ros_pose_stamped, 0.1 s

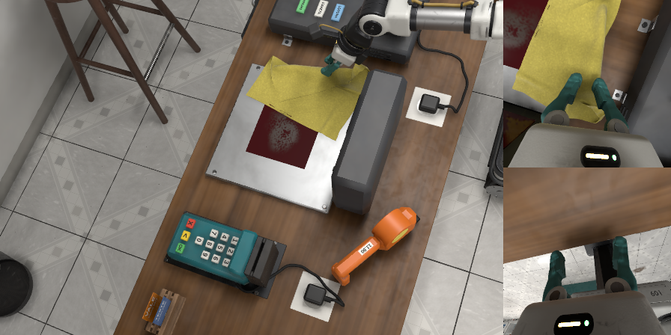R 400 46 53, 0 0 -100, 0 -100 0, 72. L 689 377 66, 45 19 -87, 7 -98 -18, 16. Camera 437 1037 1256, 26 -29 -92, -92 -36 -14
right_pose: {position: {x: 0.3995, y: 0.0460, z: 0.0534}, orientation: {x: 1.000, y: 0.000, z: -0.001, w: 0.001}}
right_gripper: {position: 0.0720}
left_pose: {position: {x: 0.6891, y: 0.3768, z: 0.0658}, orientation: {x: -0.967, y: -0.012, z: -0.236, w: 0.097}}
left_gripper: {position: 0.0162}

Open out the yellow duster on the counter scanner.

right_pose: {position: {x: 0.3995, y: 0.0460, z: 0.0533}, orientation: {x: 1.000, y: 0.000, z: -0.001, w: 0.000}}
left_pose: {position: {x: 0.6982, y: 0.3835, z: 0.0634}, orientation: {x: -0.955, y: -0.089, z: -0.264, w: 0.105}}
